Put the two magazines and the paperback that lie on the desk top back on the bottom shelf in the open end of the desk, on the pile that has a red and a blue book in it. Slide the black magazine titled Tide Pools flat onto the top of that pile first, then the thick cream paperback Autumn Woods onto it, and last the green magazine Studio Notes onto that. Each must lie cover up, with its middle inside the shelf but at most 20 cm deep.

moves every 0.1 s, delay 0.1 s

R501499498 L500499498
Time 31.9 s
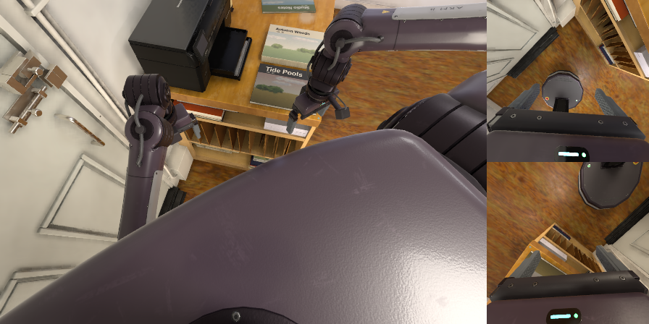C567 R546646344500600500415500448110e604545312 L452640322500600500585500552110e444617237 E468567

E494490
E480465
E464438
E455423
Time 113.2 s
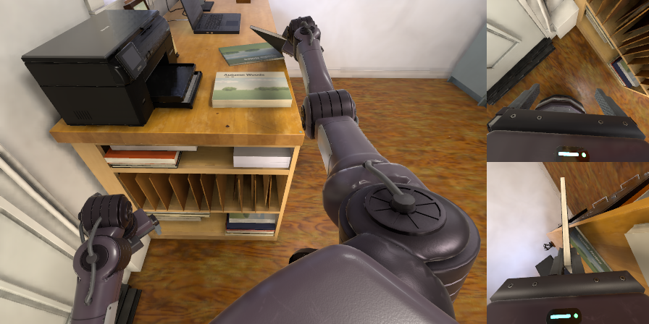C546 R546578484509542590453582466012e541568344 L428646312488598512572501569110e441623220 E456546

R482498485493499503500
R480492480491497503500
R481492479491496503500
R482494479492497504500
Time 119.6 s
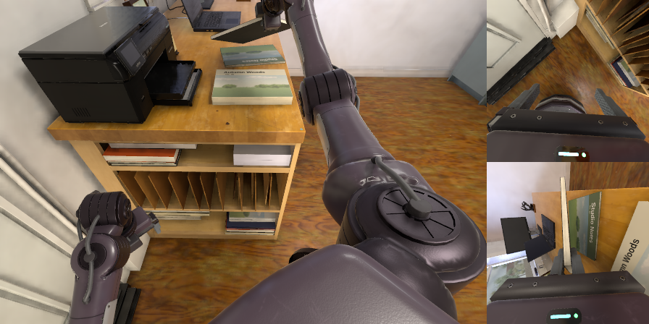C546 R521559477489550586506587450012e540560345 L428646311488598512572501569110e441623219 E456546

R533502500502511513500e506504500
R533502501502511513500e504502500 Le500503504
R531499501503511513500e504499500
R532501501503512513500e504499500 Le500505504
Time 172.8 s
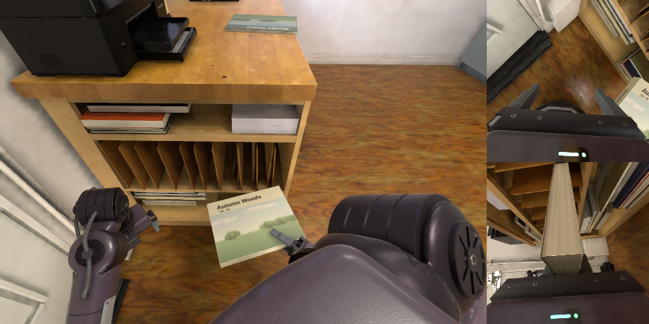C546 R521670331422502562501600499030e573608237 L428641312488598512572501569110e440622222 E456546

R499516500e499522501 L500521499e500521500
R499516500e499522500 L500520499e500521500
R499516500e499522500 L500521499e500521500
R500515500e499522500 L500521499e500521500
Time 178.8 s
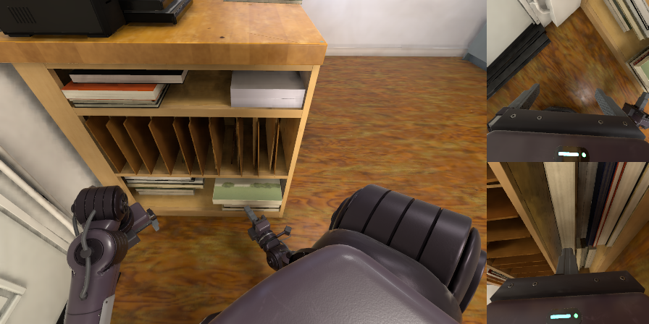C546 R502687368452501588501600500000e543626255 L428640312488598512572501569110e440622223 E456546

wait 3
R500499510
R501499521
R501498525
R501498524
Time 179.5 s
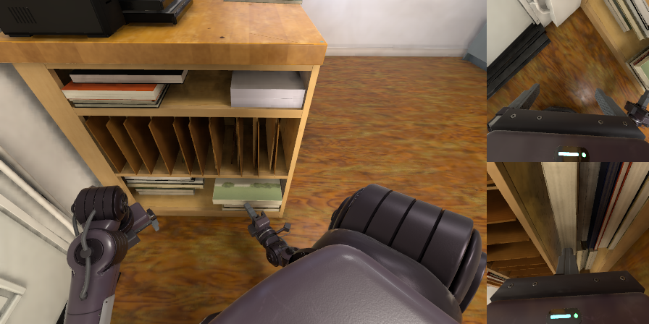C546 R502687373452500588501600500000e543627261 L428640312488598512572501569110e440622223 E456546

R501499525
R501499524
R500498521
R500498516
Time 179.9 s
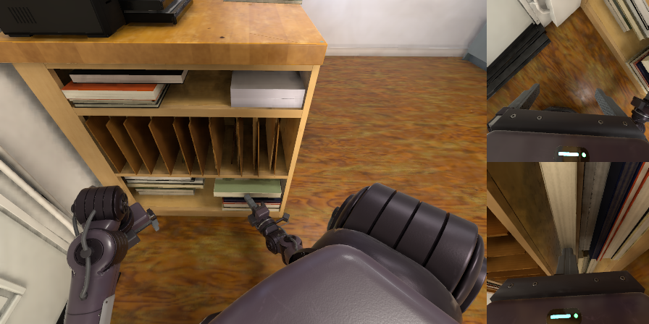C546 R502687384452500588501600500000e543628270 L428640312488598512572501569110e440622223 E456546

R500498510
R500497501
R502489481
R505479464500500500540e501496453
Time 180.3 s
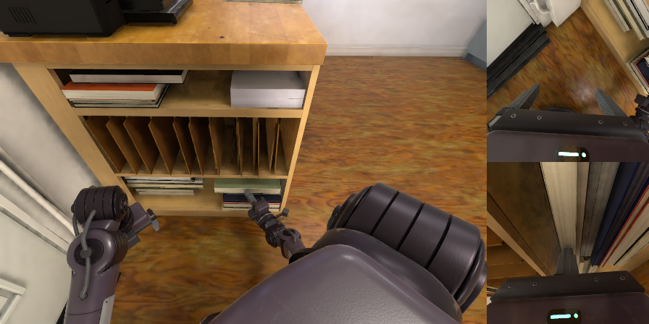C546 R502686385452500588501600500000e543628267 L428640312488598512572501569110e440622223 E456546

R507470464500499500540
R507463474500497500540
R506456485499496499540
R506451494499495499540
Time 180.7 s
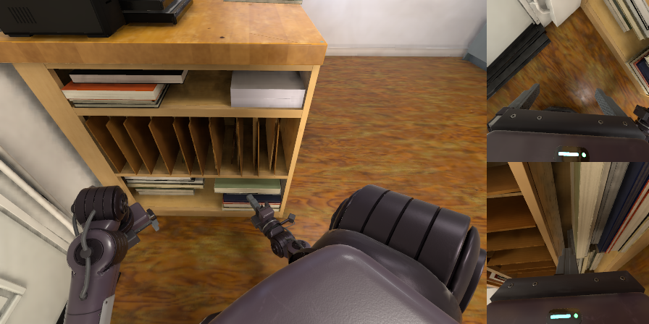C546 R505669372449502586502600498012e545624248 L428640312488598512572501569110e440622223 E456546

R506448499499494499540e512492485
R506448500499494499540e512494489
R506448499499494499540e514494493
R507448499499494499540e516494497
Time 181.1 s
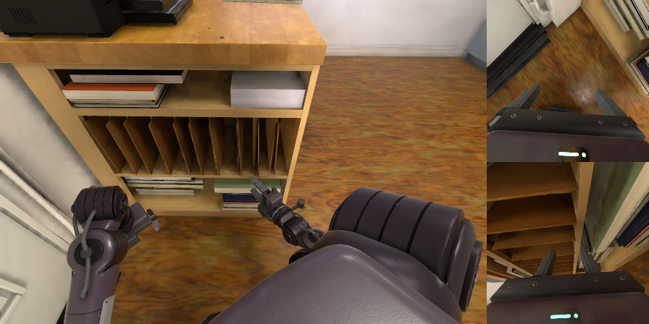C546 R508650371443505582504600497063e551621242 L428640312488598512572501569110e440622223 E456546

R506448499499494499540e517495501
R506448499499494499500e519497505
R506448499499494499500e521497509
R506448500499494499500e523496514
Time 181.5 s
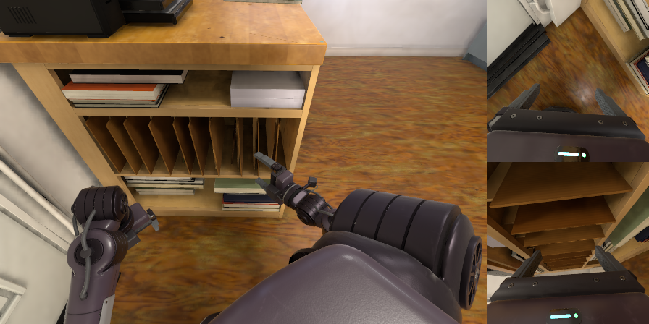C546 R511627371436508576506600495110e559619243 L428640312488598512572501569110e440622223 E456546

R506448500499494499500e525496518
R506448499499494499500e526496522
R506448499498494498500e528494526
R506447499498494499500e529492531
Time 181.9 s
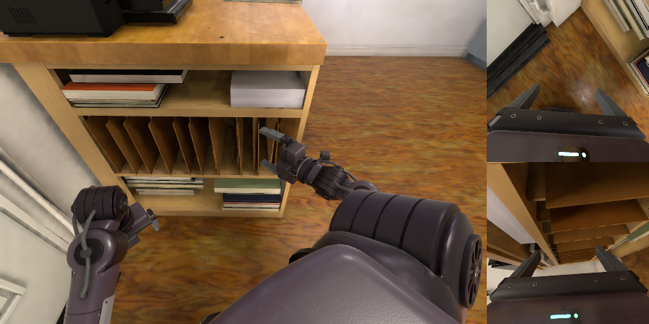C546 R513604371429512570509599493110e571616252 L428640312488598512572501569110e440622223 E456546

R507447499499494499500e529489534
R506451499499494499500e526488534
R503470499
R501489499
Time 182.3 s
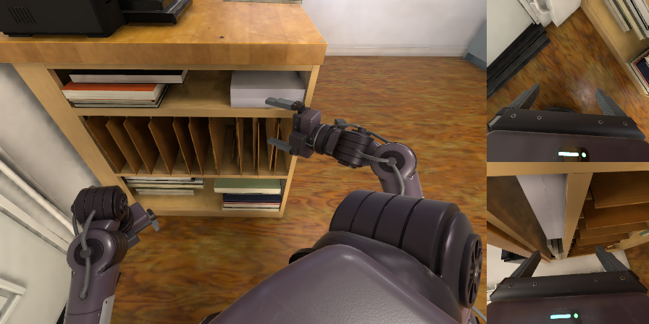C546 R516583371424515564512599491110e581612265 L428640312488598512572501569110e440622223 E456546

hold
hold
hold
R500497499 L500497500
R500493499e501493501 L500493500e500493501
